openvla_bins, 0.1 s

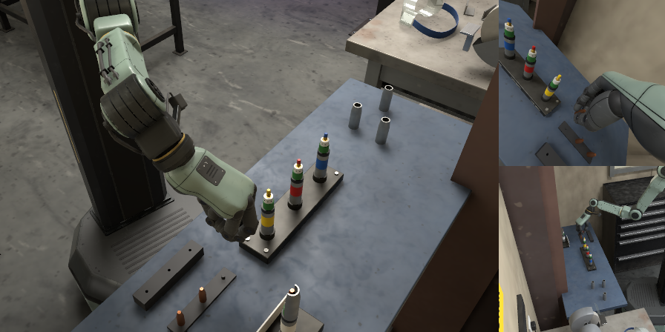R -36 101 803, 1 72 70, 93 25 -26, 3, tips 20 44 148, 31 64 150, 8 67 150, -13 51 68. Base. Camera 767, 0 -71 -70

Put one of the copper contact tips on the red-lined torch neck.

135 115 126 128 117 117 1 128 128 128 128 128 128 128 128 128 128 128 128 128 128 128
